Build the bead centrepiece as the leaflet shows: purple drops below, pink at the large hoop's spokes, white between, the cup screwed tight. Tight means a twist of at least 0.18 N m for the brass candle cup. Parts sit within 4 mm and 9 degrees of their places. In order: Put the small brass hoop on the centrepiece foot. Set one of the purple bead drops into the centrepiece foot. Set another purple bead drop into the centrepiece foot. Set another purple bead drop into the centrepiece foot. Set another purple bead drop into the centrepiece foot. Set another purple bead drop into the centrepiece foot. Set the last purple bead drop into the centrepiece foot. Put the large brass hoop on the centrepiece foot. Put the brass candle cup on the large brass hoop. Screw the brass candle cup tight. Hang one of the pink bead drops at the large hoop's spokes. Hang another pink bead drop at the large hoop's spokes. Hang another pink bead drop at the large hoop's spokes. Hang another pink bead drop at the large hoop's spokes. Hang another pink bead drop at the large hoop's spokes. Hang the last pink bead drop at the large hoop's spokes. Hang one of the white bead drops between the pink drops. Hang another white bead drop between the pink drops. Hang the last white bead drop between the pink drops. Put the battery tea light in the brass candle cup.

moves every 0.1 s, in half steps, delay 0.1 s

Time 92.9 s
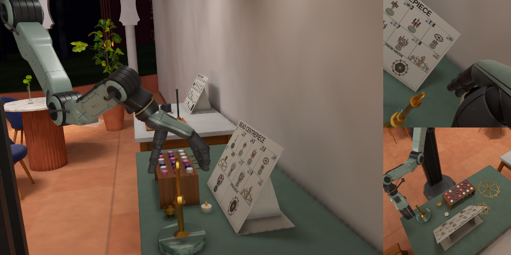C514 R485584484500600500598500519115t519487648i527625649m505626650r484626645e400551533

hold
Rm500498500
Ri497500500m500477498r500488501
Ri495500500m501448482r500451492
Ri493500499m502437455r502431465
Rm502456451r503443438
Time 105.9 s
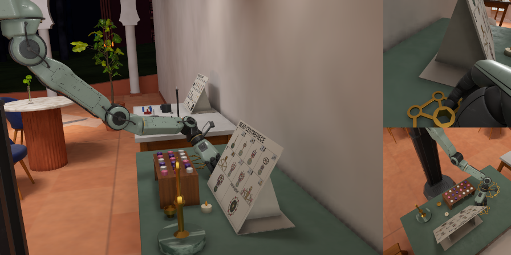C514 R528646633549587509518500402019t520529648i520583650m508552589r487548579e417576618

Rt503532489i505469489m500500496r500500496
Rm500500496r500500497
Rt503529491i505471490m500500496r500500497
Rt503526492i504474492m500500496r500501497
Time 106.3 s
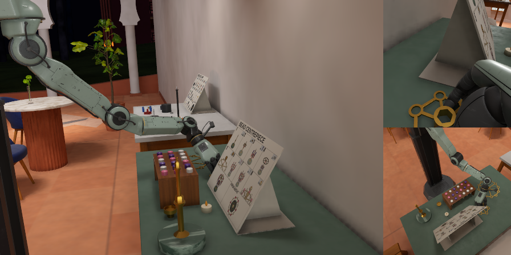C514 R528646632549587508518500402016t519532648i520582649m508553583r487548574e417576618

Rt502521494i503479494m500500496r500501497
Rt502514497i502486497m500500496r500501497
Rt501506499i501493499m500500497r500501497
Rm500501497r500501497
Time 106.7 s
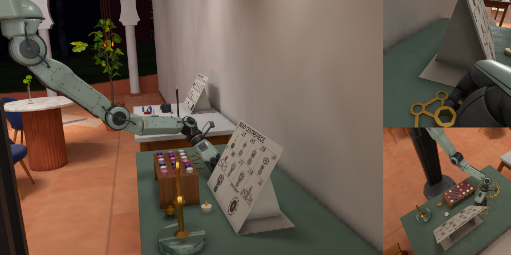C514 R528646632549587508518500402016t519532648i520581649m508553578r487550570e417576618

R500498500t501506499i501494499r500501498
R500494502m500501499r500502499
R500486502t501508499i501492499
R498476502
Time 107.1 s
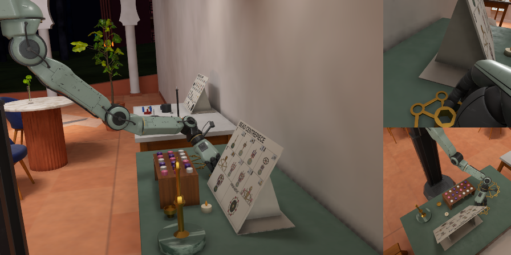C514 R528645633549587508518500402018t519531648i520582650m508554575r487551567e417576618

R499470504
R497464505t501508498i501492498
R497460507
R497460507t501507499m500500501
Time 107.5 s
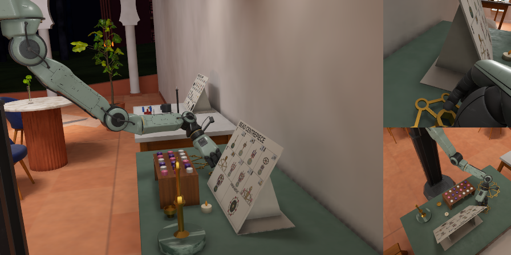C514 R527639633549587509518500402016t519532648i520580650m508554575r487552567e415577617

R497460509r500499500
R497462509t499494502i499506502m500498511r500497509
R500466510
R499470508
